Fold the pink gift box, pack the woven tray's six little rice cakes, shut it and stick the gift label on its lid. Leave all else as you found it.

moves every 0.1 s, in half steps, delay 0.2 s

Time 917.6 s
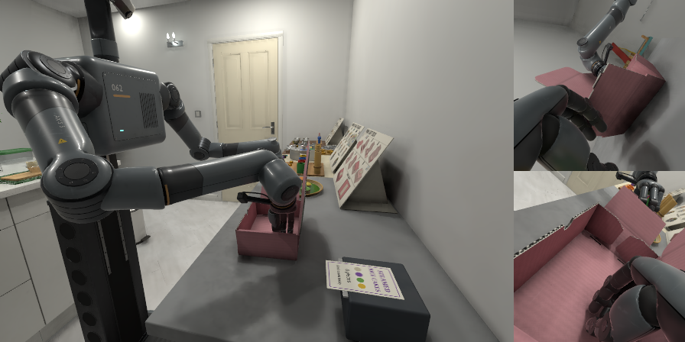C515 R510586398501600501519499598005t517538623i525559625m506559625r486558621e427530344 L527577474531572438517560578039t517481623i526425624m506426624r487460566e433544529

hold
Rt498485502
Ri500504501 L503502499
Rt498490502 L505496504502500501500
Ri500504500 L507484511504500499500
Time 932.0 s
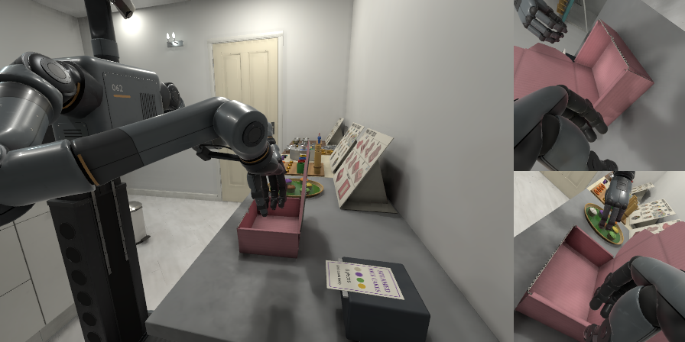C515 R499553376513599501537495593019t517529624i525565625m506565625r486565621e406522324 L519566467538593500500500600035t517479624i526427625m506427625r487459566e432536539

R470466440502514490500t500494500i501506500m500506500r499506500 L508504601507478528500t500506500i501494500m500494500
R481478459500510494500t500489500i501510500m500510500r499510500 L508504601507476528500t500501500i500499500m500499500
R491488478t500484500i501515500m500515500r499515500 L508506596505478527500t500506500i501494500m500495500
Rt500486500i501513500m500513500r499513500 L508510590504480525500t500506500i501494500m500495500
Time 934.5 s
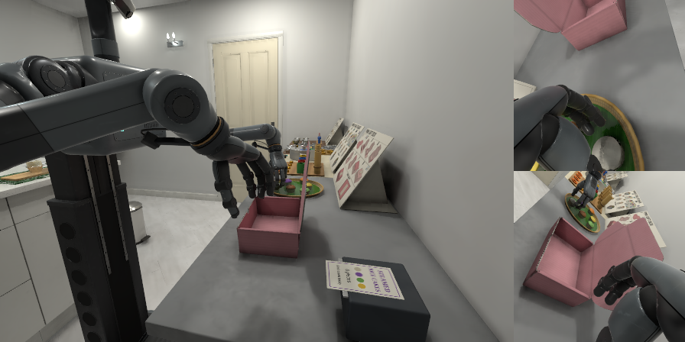C515 R490542357523597499550489586062t516507624i527586625m506586625r484586621e386515317 L520582510497599512469488594057t516490624i527416625m506417625r487460566e431530545

Lt500488500i499512500m500512500
Lt500489500i499512500m500512500
Lt500490500i499506500m500505500
Lt500501500i500501500m500501500
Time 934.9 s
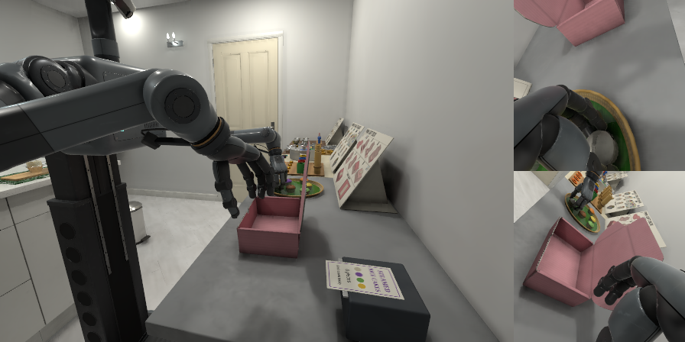C515 R490542357523597499550489586062t516507624i527586625m506586625r484586621e386515317 L520585510497599512469488594039t516481624i526426625m506426625r487460566e431531545

Lt501496499i500502499m500502499r500500499
L500498500t501493498i500504499m500505498r500500497
L498482499
L499462497t501492499i500505500m500506499r500500497
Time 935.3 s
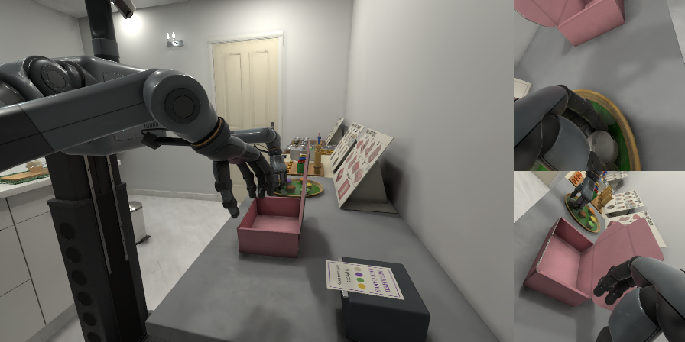C515 R490542357523597499550489586062t516507624i527586625m506586625r484586621e386515317 L520584510497599512469488594036t517481624i526429625m506427625r487459566e431531545

L500440494i500505499r500500497
L502428482500498500500t500492499m500505499
L504440448500496500500r500500497
L508460414500492500500
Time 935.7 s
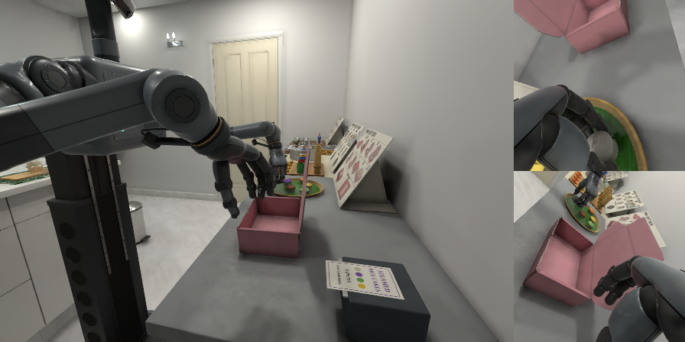C515 R490542358523597499550489586062t516507624i527586625m506586625r484586621e386515317 L520575509497599512469488594033t517479624i526430625m506429625r487459562e431529546

L508470395500492500500i500503500r500499497
L508472390500492500500
L506476389500490500500
L503478391500490500500r500499498
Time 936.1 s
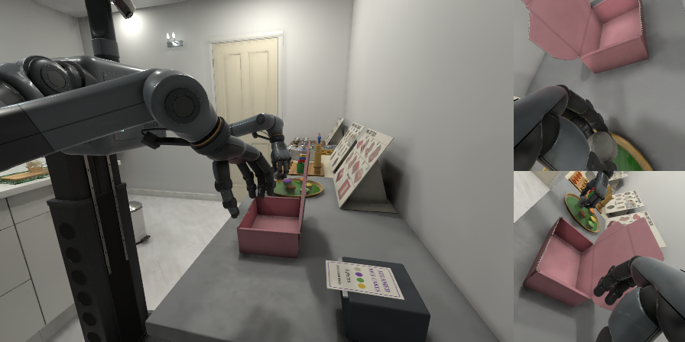C515 R490542357523597499550489586062t516507624i527586625m506586625r484586621e386515317 L521566491496599512464487593032t516478623i526431625m506430625r487459558e437529544

L495484390498490499500e536522453
L485488388498490499500e530526451
L473492392498490499500e523524453
L465492398500490500500
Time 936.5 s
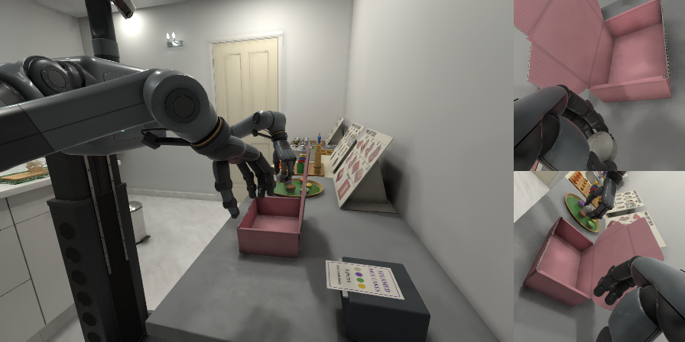C515 R490542357523597498550489586062t516507624i527586625m506586625r484586621e386515317 L521562467495599512457487590031t516478623i526431625m506430625r486458556e446533535

L457498402500490500500t501492499i500505499m500505499
L452502404498490499500
L450504408498492499500
L453504417500492500500
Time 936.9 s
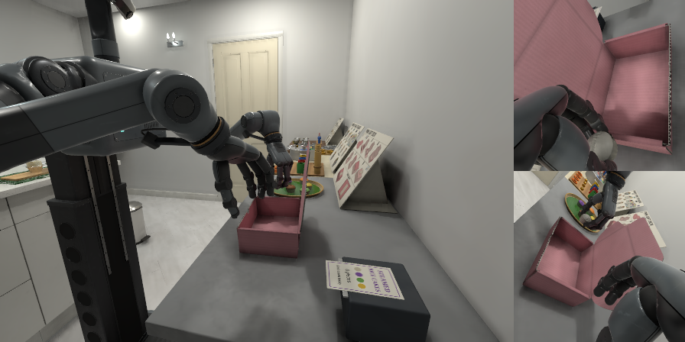C515 R490542357523597498550489586062t516507624i527586625m506586625r484586621e386515317 L513561445494599512451487586030t516477623i526431625m506430625r486458556e450537525

L469514444500494500500
L485524471
L495520492
L498508499
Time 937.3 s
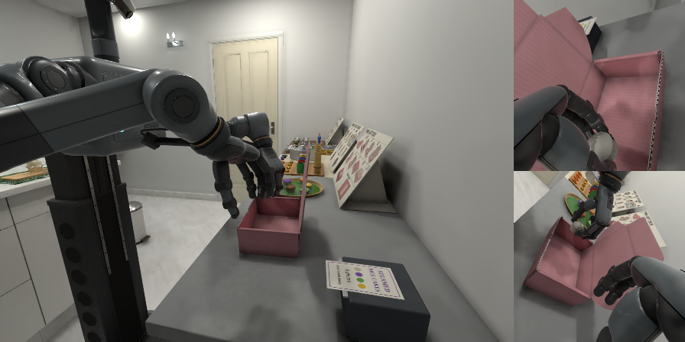C515 R490542357523597499550489586062t516507624i527586625m506586625r484586621e386515317 L505564430494599511446487583030t516477623i525431625m506431625r486458556e452541516

hold
hold
L501518498
L501540498
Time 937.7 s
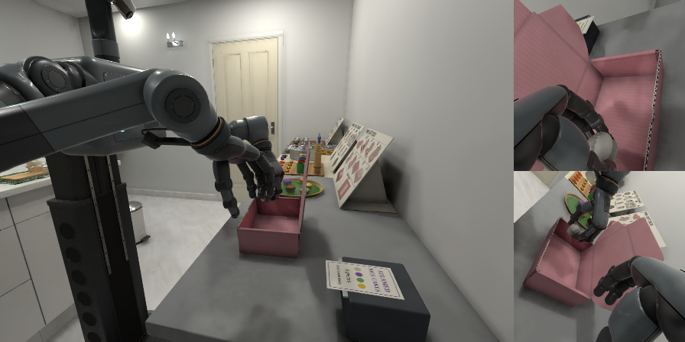C515 R490542358523597499550489586062t516507624i527586625m506586625r484586621e386515317 L505565429493599511446487583029t517477623i525432625m506431625r486458556e451542516

L501558498
L502564501
L502560501
L500550500
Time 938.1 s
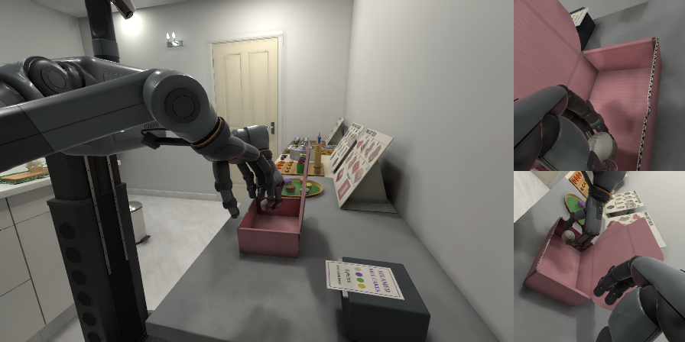C515 R490542357523597499550489586062t516507624i527586625m506586625r484586621e386515317 L505575429493599511447487584029t517477623i525432625m506431625r486458556e449543516

L500536500
L500526500t500495499i500503499m500503499
L500514500t500498500i500501500m500501500
L500506500t500501500i500499500m500499500
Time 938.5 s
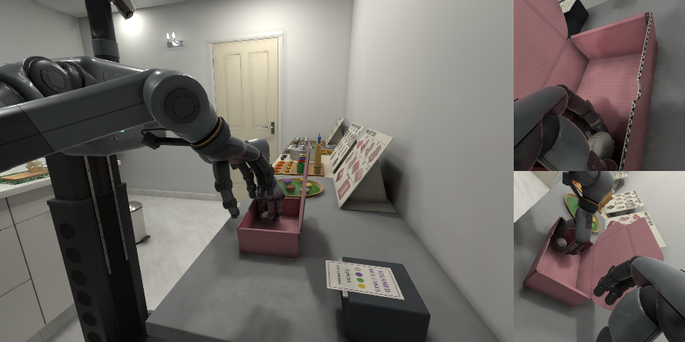C515 R490542357523597499550489586062t516507624i527586625m506586625r484586621e386515317 L505584429493599511447487584029t517477623i525432625m506431625r486458556e446545516

Lt500501500i500498500m500498500
R500500500 L500504500t500502500i500497500m500497500
Lt500502500i500496500m500497500
Lt500505500i501491501m500492501r500501502
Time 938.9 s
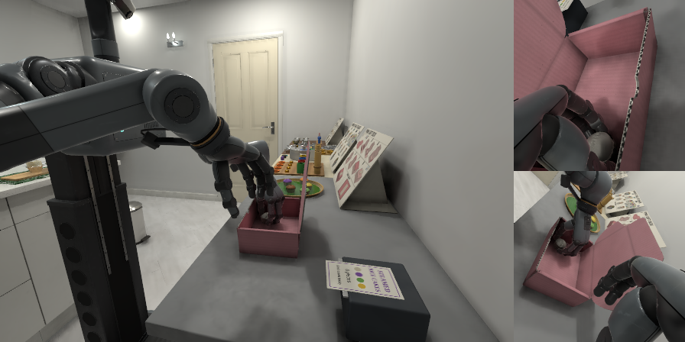C515 R490542357523597499550489586062t516507624i527586625m506586625r484586621e386515317 L505586429494599511446488584032t516480624i525432624m506430624r486458556e445545516

Lt501507500i501486501m500489501r500501505
Li501485500m500488500r500501505
Lt500502500i501487500m500490500r500501506
Li501490500m500493500r500501505
L502502501r500501504
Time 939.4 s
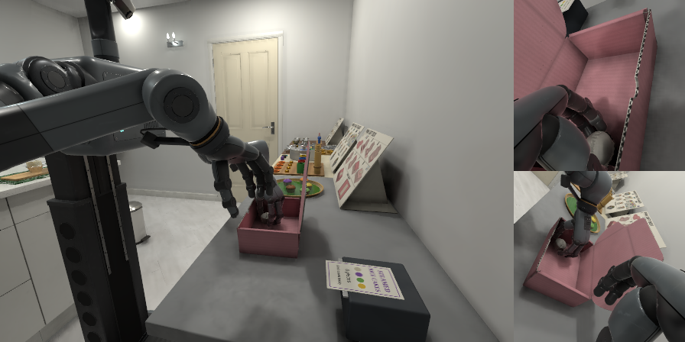C515 R489542358523597499550489586062t516507624i527586625m506586625r484586621e386515317 L505585429494599510446488584047t517486624i526423624m506422624r487459560e445545516

L502490501r500500503
L502476501m500499501
L501458498i500503500m500503500
L500444500i499506500m500505500
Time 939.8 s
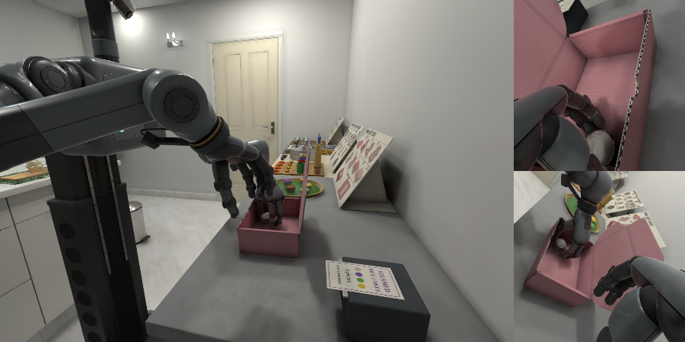C515 R489542358523597499550489586062t516507624i527586625m506586625r484586621e386515317 L505585429494599510446488584054t517486624i527415624m506415624r487460566e445545516

L499428502
L501416509501502498500t500501500m500501500
L511430534501510492500
L527454561499516485500t500502500i500499500m500499500
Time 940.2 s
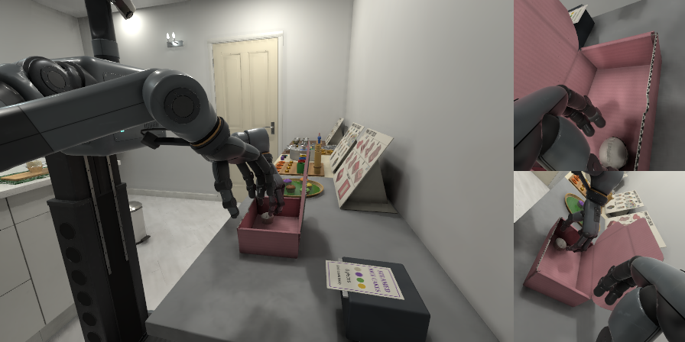C515 R489542357523597499550489586062t516507624i527586625m506586625r484586621e386515317 L505573429494599511446488584050t516486624i527419624m506419625r487460567e449543516

L538480582499522480500m500499500
L544494590499524478500t500503500i500498500m500498500
L544502595499524478500e465478562
L544502595499522478500i500498500m500498500
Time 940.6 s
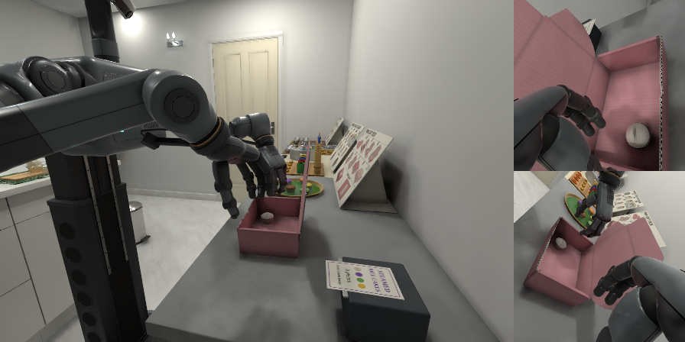C515 R490542357523597499550489586062t516507624i527586625m506586625r484586621e386515317 L511562440505599510455493589052t516487624i527419624m506419625r487460567e449538525

L544504597499520480500
L543504598499518485500t500501500
L541504600499516491500
L539506599500516494500
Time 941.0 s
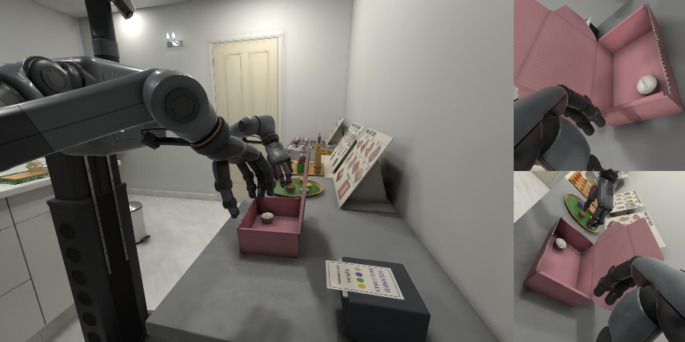C515 R490542357523597499550489586062t516507624i527586625m506586625r484586621e386515317 L521563460522597507470500595056t516489624i527417624m506417625r487460567e441533538

L536510600501514496500
L534514600500510500500
L532516594500510500500
L528520582502508501500
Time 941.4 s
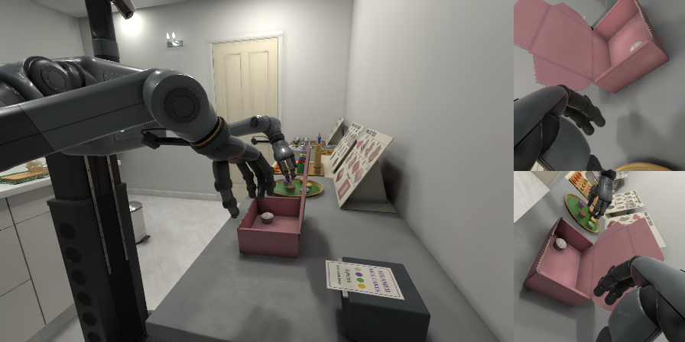C515 R490542358523597499550489586062t516507624i527586625m506586625r484586621e386515317 L529564482528596504481502598057t516490624i527417624m506416625r487460567e437526546

L518526551502504501500
L508530520
L501522503
hold
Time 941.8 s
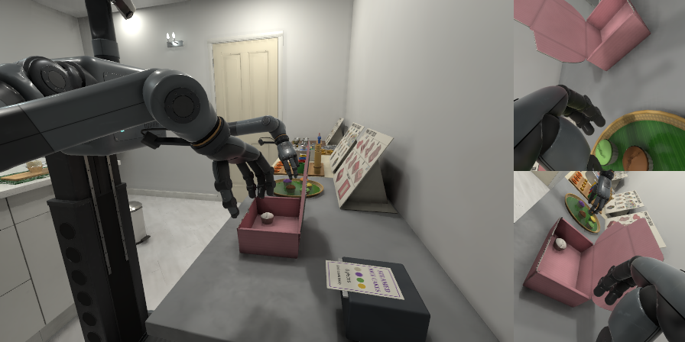C515 R490542358523597499550489586062t516507624i527586625m506586625r484586621e386515317 L535568498528596502487502599057t516490624i527417624m506416625r487460567e437524547

hold
L500500500500502500500
hold
L500500500500500500500
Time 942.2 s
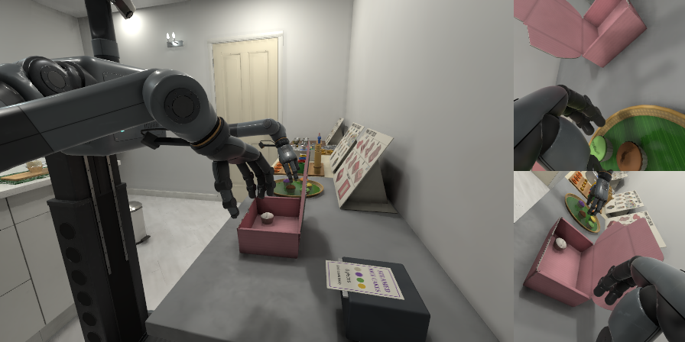C515 R490542357523597499550489586062t516507624i527586625m506586625r484586621e386515317 L535571498528596502487501599057t516490624i527417624m506416625r487460567e437525547

L500502500
L499514502
L499530504
L499546504
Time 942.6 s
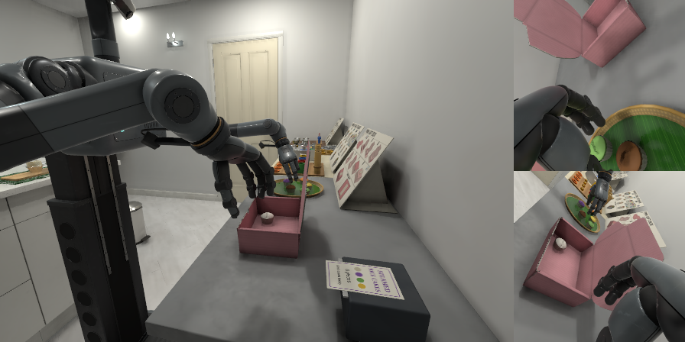C515 R490542357523597499550489586062t516507624i527586625m506586625r484586621e386515317 L535572499528596502487501599057t516490624i527417624m506416625r487460567e438525547

L501552503
L499544502
L499528504t501497500i500503500m500503500
L499516502t501492500i499509500m500508500
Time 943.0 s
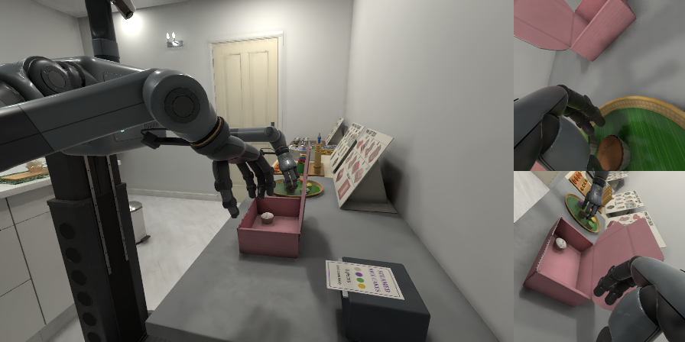C515 R490542357523597499550489586062t516507624i527586625m506586625r484586621e386515317 L535581499528596502487502599057t516490624i527417624m506416625r487460567e437528545

Lt500488500i499512500m500512500
L500502500t500489500i499512500m500512500
Lt500490500i499507500m500510500
Lt500501500i500499500m500501500
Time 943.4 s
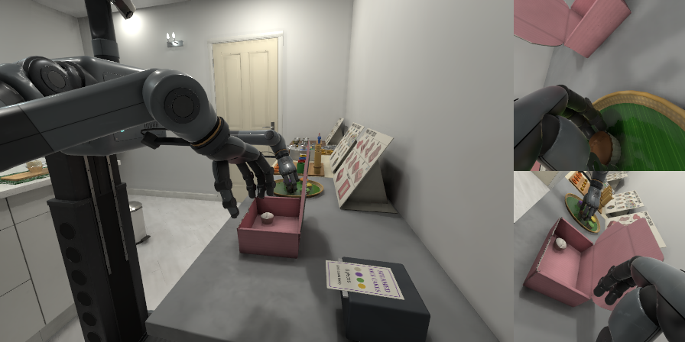C515 R490542357523597499550489586062t516507624i527586625m506586625r484586621e386515317 L535584500528596502487501599039t517481624i526427625m506426625r487460567e437529544

Lt500496499i500500499m500501499r500500499
Lt501492498i500502499m500503498r500500497
Li500503499
L498492499t501492499i500505500m500505499r500500497
L499476497t500493499r500500497
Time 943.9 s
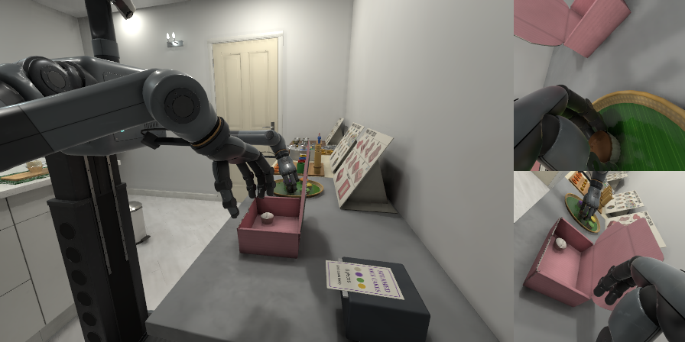C515 R490542357523597499550489586062t516507624i527586625m506586625r484586621e386515317 L535584500528596502487501599036t517480624i526428624m506427625r487460565e437529544

L499454497r500500497
L498436495t500492499r500500497
L493434478500498500500
L481444446500494500500r500499497
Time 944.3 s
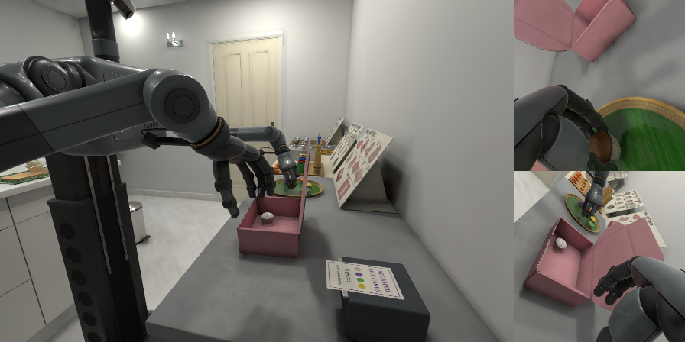C515 R490542357523597499550489586062t516507624i527586625m506586625r484586621e386515317 L535578499528596502487501599035t517480624i526429625m506427625r487460561e437527545

L473456420500490500500
L466468405500490500500e500516487
L466474400500490500500r500499498
L466476400498490499500
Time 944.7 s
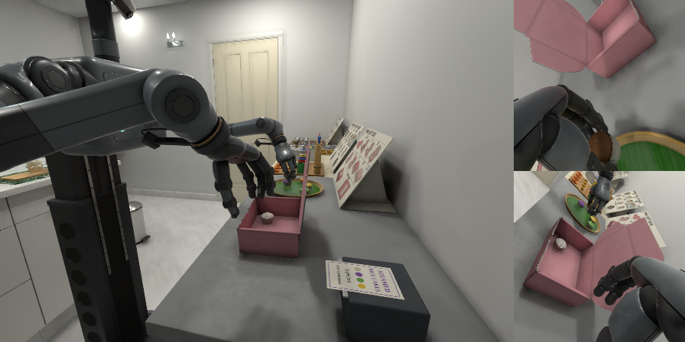C515 R490542358523597499550489586062t516507624i527586625m506586625r484586621e386515317 L531567487528596504482501598035t517480624i526429625m506427625r487459558e436525547

L470480402498490499500
L476486402498490499500
L480492401500490500500
L483496400500490500500
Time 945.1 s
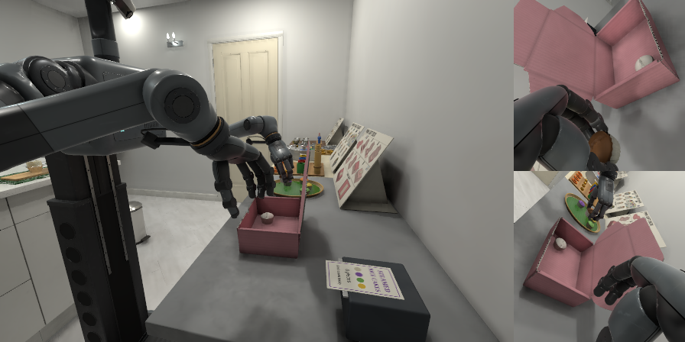C515 R490542357523597498550489586062t516507624i527586625m506586625r484586621e386515317 L524562466528596506475501597035t517480624i526429625m506427625r486458556e439530542

L485500399500492500500
L485504399500492500500
L488504402498490499500e529530425
L492504406498492499500e525526426
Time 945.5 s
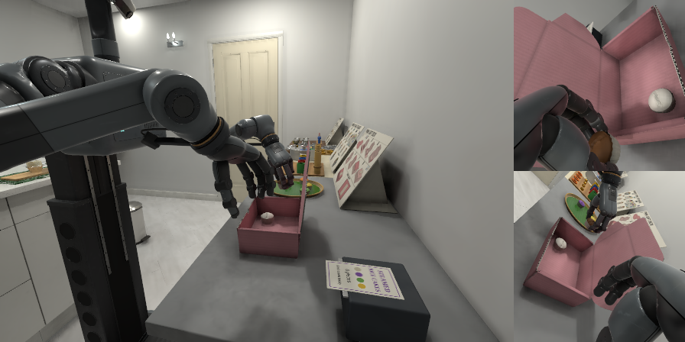C515 R490542357523597498550489586062t516507624i527586625m506586625r484586621e386515317 L520562444527596508468501595035t517480624i526429625m506427625r486458556e446536531

L492512427500494500500
L495520460
L498520487
L499510497498500499500
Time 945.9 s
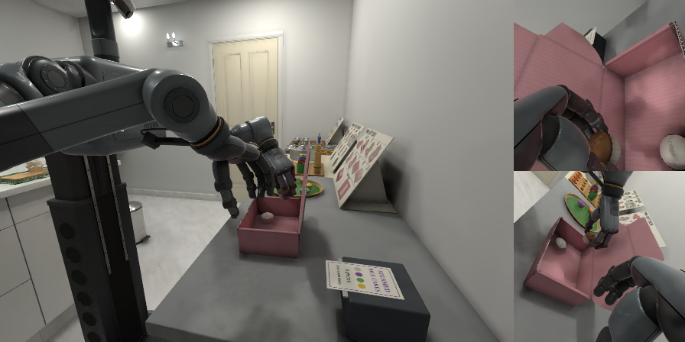C515 R490542357523597499550489586062t516507624i527586625m506586625r484586621e386515317 L518564426526596510462501593035t517480624i526429625m506427625r486458556e452541516

hold
L500500500
hold
L502508501
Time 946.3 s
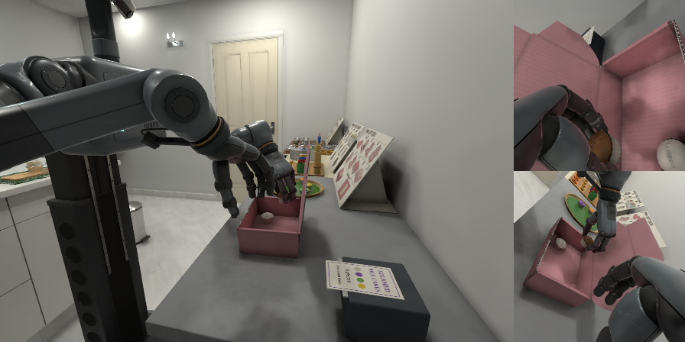C515 R490542358523597498550489586062t516507624i527586625m506586625r484586621e386515317 L518566426526596509462502593035t517480624i526429625m506427625r486458556e451542515

L502524501
L502542501
L501554498
L499558497
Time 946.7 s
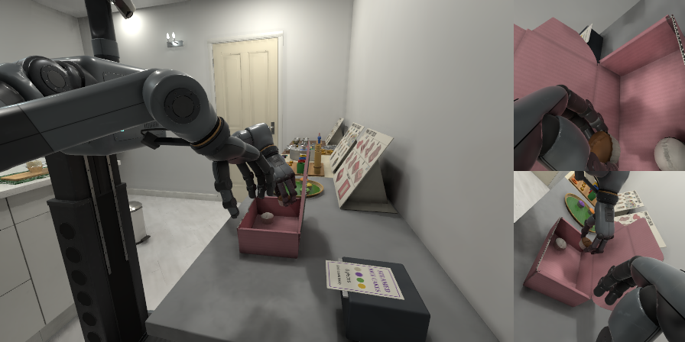C515 R490542357523597499550489586062t516507624i527586625m506586625r484586621e386515317 L519569426526596509462502593035t517480624i526429625m506427625r486458556e451542515

L498554499
L499546502
L499534502
L500520500t501496499i500502499m500502499
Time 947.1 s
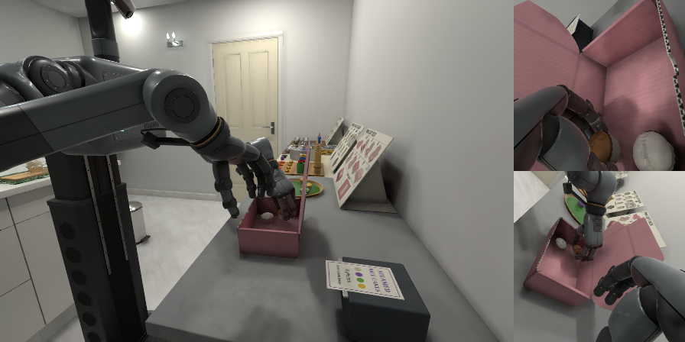C515 R490542357523597499550489586062t516507624i527586625m506586625r484586621e386515317 L519581425526596509462501593035t517480624i526429625m506427625r486458556e447544514

L500510500t500499500i500501500m500501500
L500504500t500501500i500499500m500499500
Lt500501500i500498500m500498500
Lt500502500i500497500m500497500
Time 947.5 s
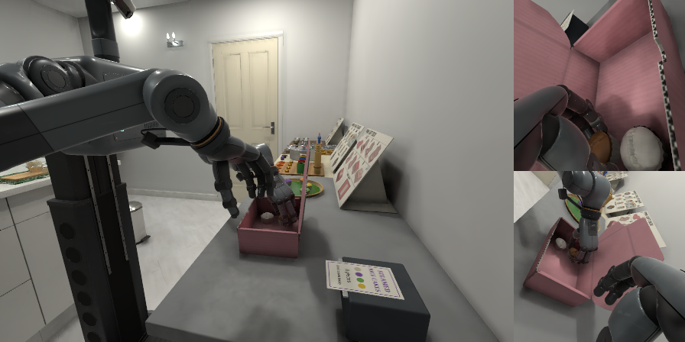C515 R490542357523597499550489586062t516507624i527586625m506586625r484586621e386515317 L519585425527596509462502593037t517482624i526429625m506427625r486458556e446545514

Lt500503500i500497500m500497500
Lt500505500i501493500m500495500r500501504
Lt500503500r500501505
Lr500501505
Lr500501506
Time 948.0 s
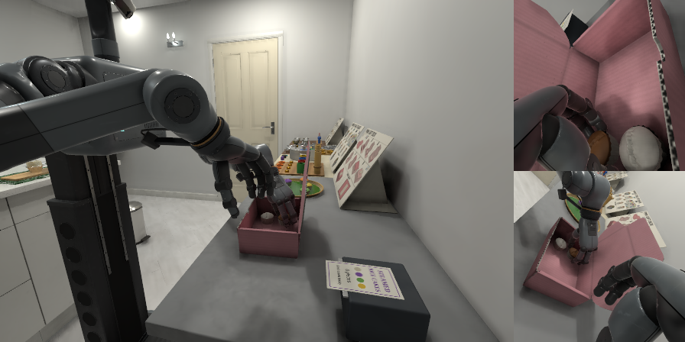C515 R490542357523597499550489586062t516507624i527586625m506586625r484586621e386515317 L519585425526596509462502593045t516485624i526425625m506423625r487458557e446545514

L500492500r500501505
L500476500
L499458502r500500502
L499444502
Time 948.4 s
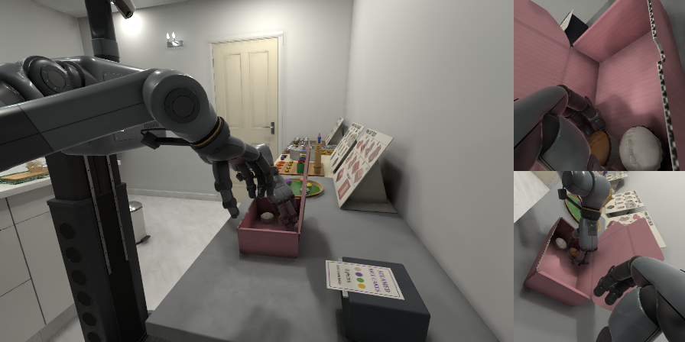C515 R490542357523597499550489586062t516507624i527586625m506586625r484586621e386515317 L519585425526596509462502593049t516486624i527421625m506420625r487460565e446545514

L501428504502498501500
L504414512501498503500
L508426537501496509500t500501500i500498500m500498500
L513456575500494519500
